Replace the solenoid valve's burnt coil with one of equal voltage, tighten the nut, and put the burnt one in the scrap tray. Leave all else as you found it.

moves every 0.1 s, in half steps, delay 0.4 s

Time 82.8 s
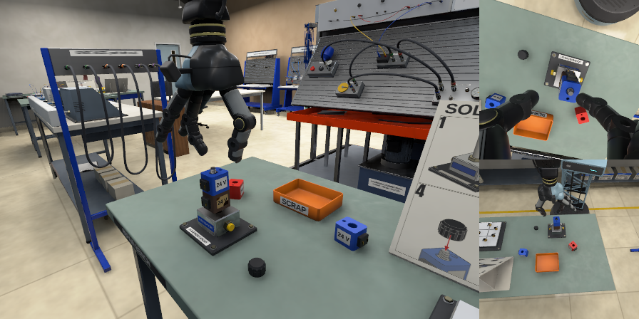C519 R488531372500600501421500562059t500456676i530624657m500538678r470624657e409401313

R496502509500506500500
R497500505500504500500
hold
hold
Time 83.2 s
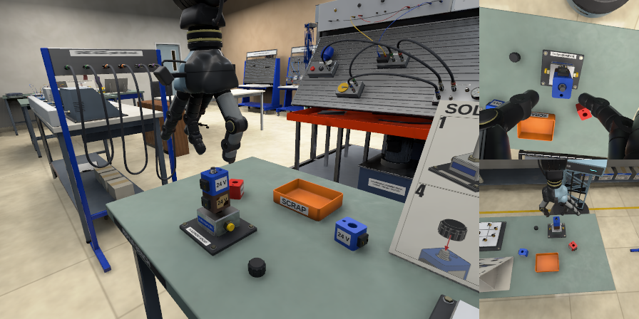C519 R486532376500600501430499571062t500456676i530625657m500541678r470624657e409401316

hold
R500506500t500503500m500496500
R500514500m500495499r500500501
R500524500t500511498i500497503m500482496r500495504
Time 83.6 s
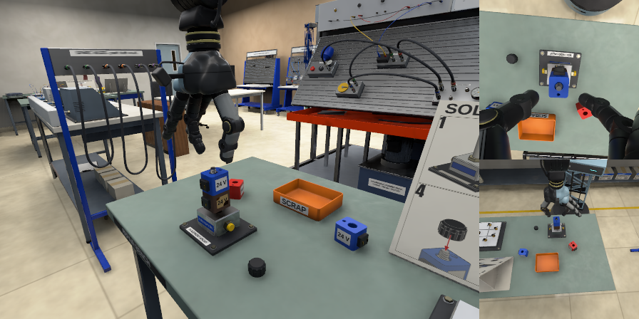C519 R485533377500600501432500573062t500456676i530625657m500541678r470624657e409400317

R498530499t500502500i500499500m500499500r500499500
R500536500t500507499i500499501m500492499r500499501
R501540498500498500500t500498501i500502498m500507502r500503497
R501540498t500498501m500505501
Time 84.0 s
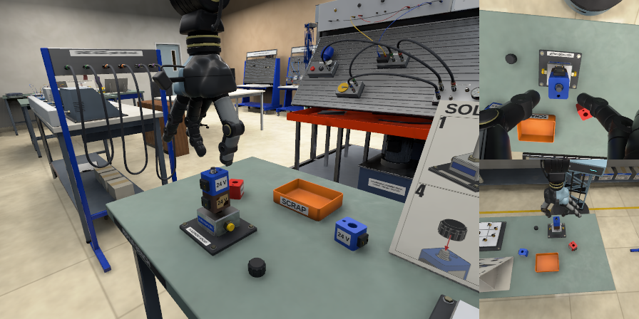C519 R486535377500600501432500573056t500458676i530625657m500538678r470625657e410401317

R501536498r500504496
R500524500i500502498
R500516500
Ri500504496
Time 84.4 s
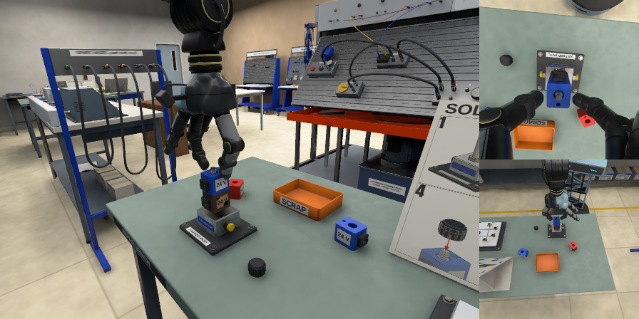C519 R485543377500600500431499573047t500463675i530624657m500533677r470621660e413404318

hold
hold
Rt500504500i500503498m500497500
Rt500505500m500495500
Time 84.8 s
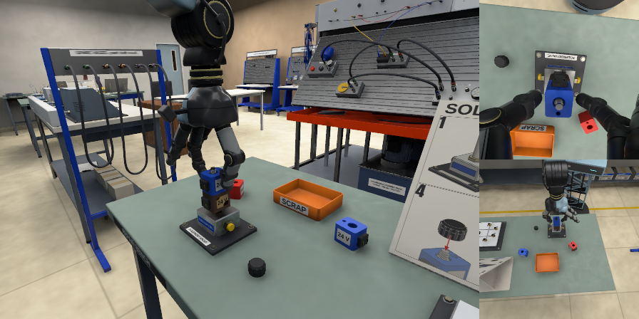C519 R486547377500600501431499573053t500461676i530622659m500537678r470624657e416406319

Rt500505500
Rt500506500m500495500
Rt500506500m500496500
Rt500506500m500496500
Rt500501500m500496500
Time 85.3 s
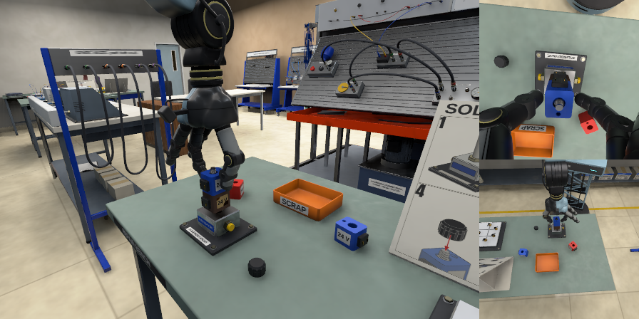C519 R486547377500600501431499573047t500464676i530624658m500534678r470625657e416406319

Rt500501499m500500501
Rt500513496i500497503m500483495r500497503
Rt500525491i500493506m500466486r500493506
Rt500533486i500493506m500454476
Ri500492506r500492506
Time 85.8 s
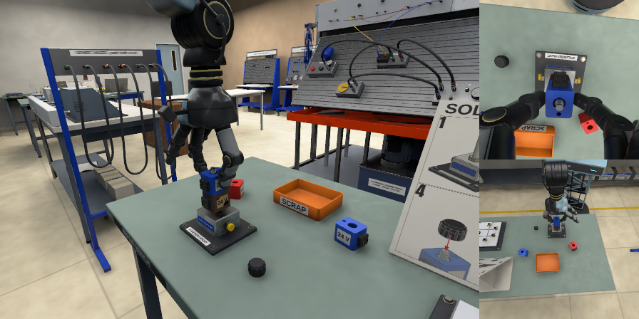C519 R486547377500600501431499573038t500469676i530625657m500530678r470625657e416406319

Rt500532486i500492506m500454476r500492506
Ri500492506m500454477r500492506
Ri500492505r500492505
Ri500492505r500492505
